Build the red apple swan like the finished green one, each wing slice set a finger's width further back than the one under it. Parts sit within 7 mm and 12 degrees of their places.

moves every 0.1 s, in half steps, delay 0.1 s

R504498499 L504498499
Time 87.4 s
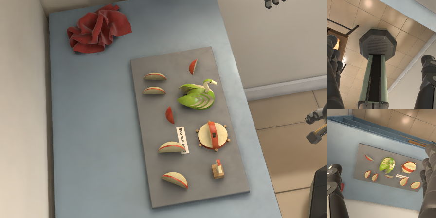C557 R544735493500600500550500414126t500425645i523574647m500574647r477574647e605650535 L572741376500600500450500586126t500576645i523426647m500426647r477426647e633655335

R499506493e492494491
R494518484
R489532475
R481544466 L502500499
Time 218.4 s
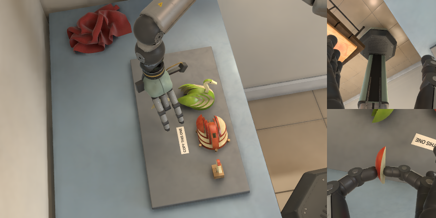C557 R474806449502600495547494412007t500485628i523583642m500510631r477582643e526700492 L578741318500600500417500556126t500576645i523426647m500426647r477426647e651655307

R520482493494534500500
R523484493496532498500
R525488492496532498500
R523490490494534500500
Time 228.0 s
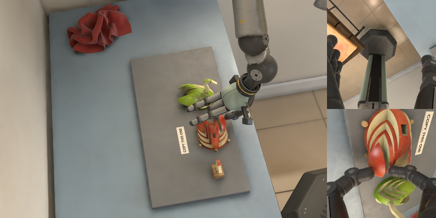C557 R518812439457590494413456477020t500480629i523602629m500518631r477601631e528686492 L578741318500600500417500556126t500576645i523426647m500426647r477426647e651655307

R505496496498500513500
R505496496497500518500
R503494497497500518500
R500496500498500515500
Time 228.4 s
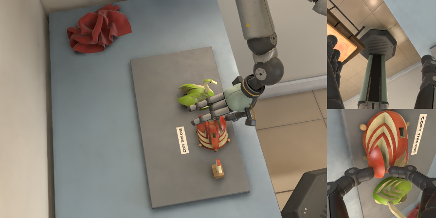C557 R518812438448585493417448478020t500480629i523602629m500518631r477601631e526688489 L578741318500600500417500556126t500576645i523426647m500426647r477426647e651656307

R496496501499500511500
R493498501
R492498499
R493498498
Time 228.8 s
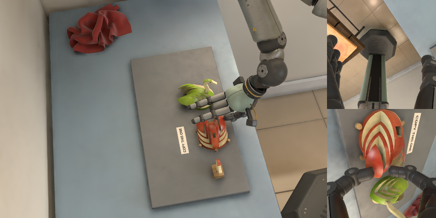C557 R516812438444582492421443478020t500480628i523602629m500518631r477601631e523695488 L578741318500600500417500556126t500576645i523426647m500426647r477426647e651656307

R496498498
R500498500
R501498502
hold
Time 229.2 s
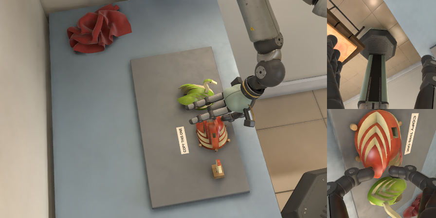C557 R515811437443582492421443478020t500480628i523602629m500518631r477601631e524693488 L578741318500600500417500556126t500576645i523426647m500426647r477426647e651656307

Rt500500501
R503498500
hold
hold
hold
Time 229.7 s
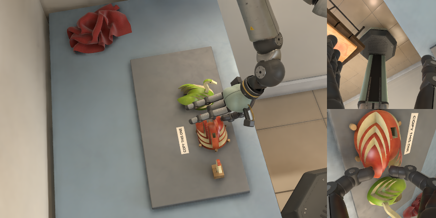C557 R515811438443582492421443478020t500480629i523602629m500518631r477601631e524693488 L578741318500600500417500556126t500576645i523426647m500426647r477426647e651656307

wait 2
R504500502
hold
Rt500499500
hold
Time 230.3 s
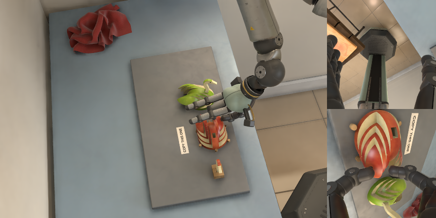C557 R515811438443582492421443478020t500481629i523602629m500518631r477601631e524693488 L578741318500600500417500556126t500576645i523426647m500426647r477426647e651656307

hold
R506498500
hold
R507496502
R507494502
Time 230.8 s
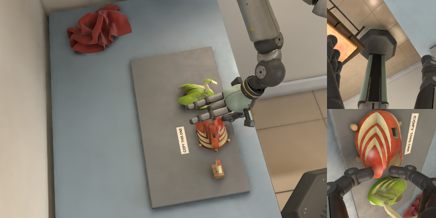C557 R515811437443582492421443478020t500480629i523602629m500518631r477601631e524693488 L578741318500600500417500556126t500576645i523426647m500426647r477426647e651656307

Rt500501500
hold
R506498500
hold
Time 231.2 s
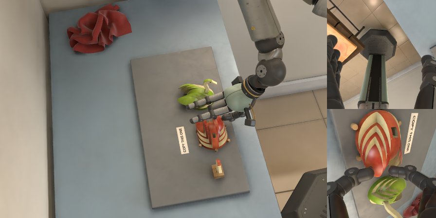C557 R516811438443582492421443478020t500480629i523602629m500518631r477601631e524693488 L578741318500600500417500556126t500576645i523426647m500426647r477426647e651656307

hold
R504498502e497502497 Le496498501
R504488502e497492497 L503488500e496488501
R503472500e499476498 L503474500e497474500
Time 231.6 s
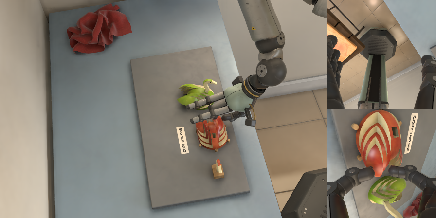C557 R516811438443582492421443478020t500481629i523602629m500518631r477601631e524693488 L578741318500600500417500556126t500576645i523426647m500426647r477426647e651655307

R503458500e500460500 L504458502e497462500
R504448502e501450502 L504448502e497454503
R504444502e504444502 L504444502e498452504
R504448502e503450500 L504448502e498454504
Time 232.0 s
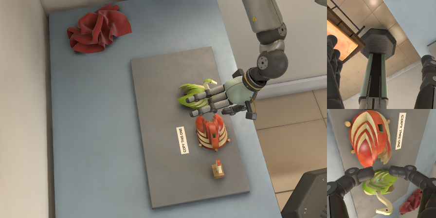C557 R516801438443582492421443478020t500481629i523602629m500518631r477601631e524685488 L578731318500600500417500556126t500576645i523426647m500426647r477426647e651647307

R504458502e499460498 L503458500e496460501
R503470500e495476497 L503472500e495466497
L503488500
hold
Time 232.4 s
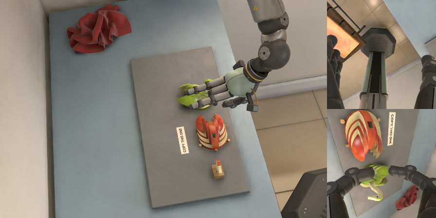C557 R516793438443582492421443478020t500481629i523602629m500518631r477601631e524676488 L578723318500600500417500556126t500576645i523426647m500426647r477426647e651638307

hold
hold
hold
Rt500499501
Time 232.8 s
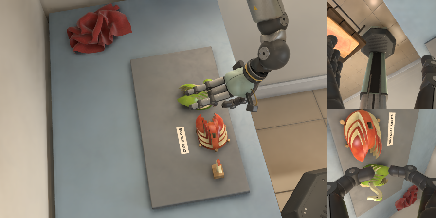C557 R516793438443582492421443478020t500481629i523602629m500518631r477601631e523676488 L578724318500600500417500556126t500576645i523426647m500426647r477426647e651638307

Rt500492508m500508507
Rt500476516m500526516
Rt500456517m500540516
Rt500454510m500544509
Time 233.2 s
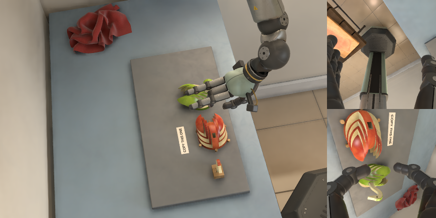C557 R516793438443582492421443478046t500469640i523602629m500532643r477601631e523676488 L578724318500600500417500556126t500576645i523426647m500426647r477426647e651638307

Rt500463502
Rt500479497m500519498
hold
Rm500505499
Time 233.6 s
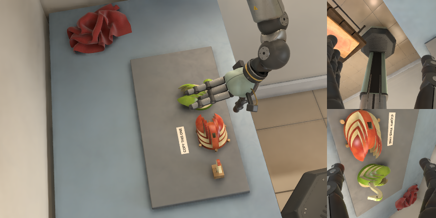C557 R516793438443582492421443478126t500427646i523602629m500571647r477601631e523676488 L578724318500600500417500556126t500576645i523426647m500426647r477426647e651638307

R503498500500498500500t500501499m500499499r500502498
R503498497502488499500t500505500m500494500
R500496494503478495500t500508500m500490500
R499496493503470492500t500510500m500490500
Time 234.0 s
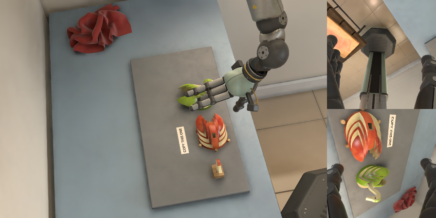C557 R515793437444582491421444475125t500428645i523602629m500571647r477600631e524675488 L578724318500600500417500556126t500576645i523426647m500426647r477426647e651638307

R499494493505466490500t500510500m500489500
R501496492506464489500t500508500m500489500
R498494491506464489500t500507500m500489500
R496494490505464488500t500506500m500489500
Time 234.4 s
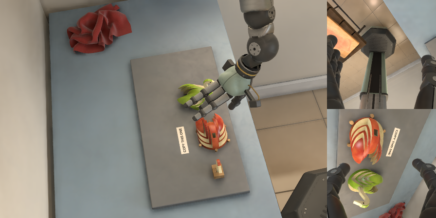C557 R515793435455587480428451451099t500439646i523602629m500556647r477600631e527666489 L578724318500600500417500556126t500576645i523426647m500426647r477426647e651638307

R498494489504464489500t500506499m500489499
R499496490505464490500t500507499m500489499
R499496490505464490500t500508499m500489500
R498496489505464490500t500509500m500489501
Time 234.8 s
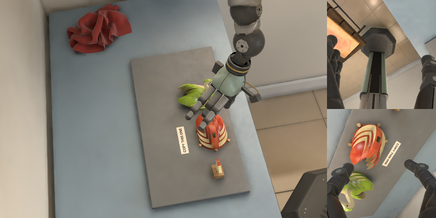C557 R514792432468591473440459431079t500446645i523602629m500543646r477600631e529659489 L578724318500600500417500556126t500576645i523426647m500426647r477426647e651638307

R498498489506464492500t500509500m500488500
R499498490508464493500t500509500m500488500
R499496490507464496500t500509500m500488500
R498496489507464499500t500509500m500490500
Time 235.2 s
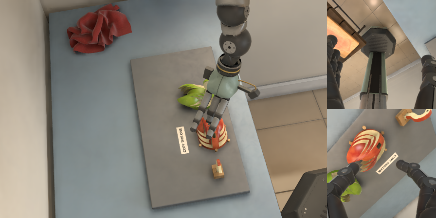C557 R514792430481594471460466415056t500455645i523602629m500530647r477600631e529657488 L578724318500600500417500556126t500576645i523426647m500426647r477426647e651638307

R499498487507464499500t500510500m500495500
R501498489507462499500t500511500m500496500
R501498489507464499500t500512500
R501498489509464498500t500512500
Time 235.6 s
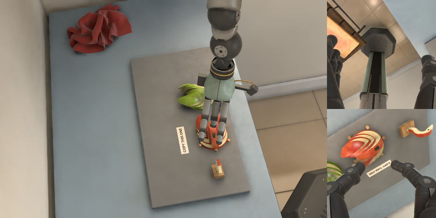C557 R513792427490595472485471406038t500466645i523602629m500522647r477600631e528657486 L578724318500600500417500556126t500576645i523426647m500426647r477426647e651638307

R501498489510464499500t500502499m500496499r500502498
R501498489508464501500t500504499i500495504m500491498r500499500
R502498487507464499500t500502500i500501500m500501500r500503498
R501498489507464499500t500501500m500501500
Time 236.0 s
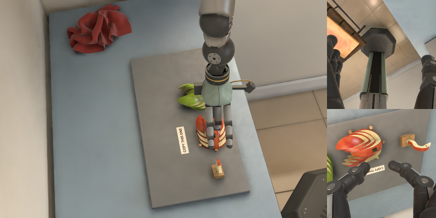C557 R513792425497597477511477403026t500473645i523600631m500517646r477598633e526660485 L578724318500600500417500556126t500576645i523426647m500426647r477426647e651638307

R501498489507462499500t500504499i500500501m500498499r500504497
R501496486507462499500t500501500i500501499m500503500r500504497
R501498486509464498500t500500501m500502500
R501498486507464499500t500502500i500499500m500498500r500500499
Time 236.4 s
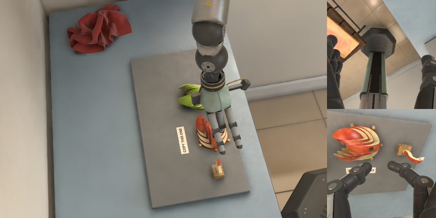C557 R513792422504598482538482409025t500475644i523601631m500518646r477602630e523663483 L578723318500600500417500556126t500576645i523426647m500426647r477426647e651638307

R502498487506464500500t500505499i500498502m500493498r500496503
R502498487504464502500i500497503r500494505
R502500487503462503500t500501500i500503498m500504501r500502498
R502500487503462503500i500504496r500504496
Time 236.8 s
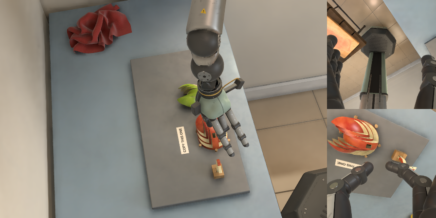C557 R512792419508599487558485420018t500478644i523597634m500514644r477595635e520668481 L578724318500600500417500556126t500576645i523426647m500426647r477426647e651638307

R502502487503464503500i500505496r500506495
R501502486503464503500i500504496
R501502486503462503500i500504496
R502502487503462503500i500504496
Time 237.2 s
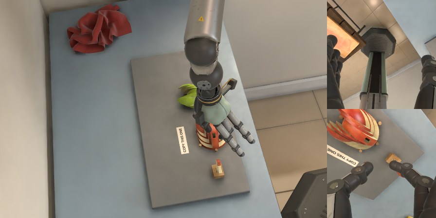C557 R512793416509599492581488443025t500478644i523599633m500520646r477597634e518675480 L578724318500600500417500556126t500576645i523426647m500426647r477426647e651638307

R504504486501462502500i500502498r500504496
R502504485501464502500
R504504483501464504500
R503506482501462504500i500502498r500502498
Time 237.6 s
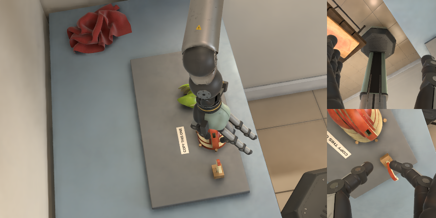C557 R512794413509599496594490468025t500478644i523597634m500520646r477598633e516683478 L578724318500600500417500556126t500576645i523426647m500426647r477426647e651638307

R503506482503462503500
R504506480503466503500r500502498
R504506480501470502500
R506510479501476502500
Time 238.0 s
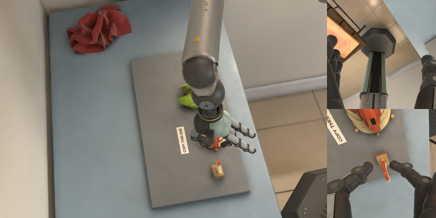C557 R512796408508600499599492494025t500478644i523596635m500520646r477596635e515694476 L578724318500600500417500556126t500576645i523426647m500426647r477426647e651638307

R507514475501478502500r500504496
R507516475500480500500
R507514478500484500500e496534477
R506512482501488502500
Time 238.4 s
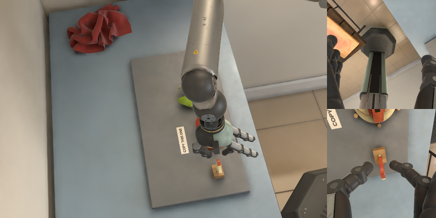C557 R513799403508600501599492510025t500477644i523595635m500520646r477595635e514704472 L578724318500600500417500556126t500576645i523426647m500426647r477426647e651638307

R505508485500490500500
R505504493500494500500
hold
hold
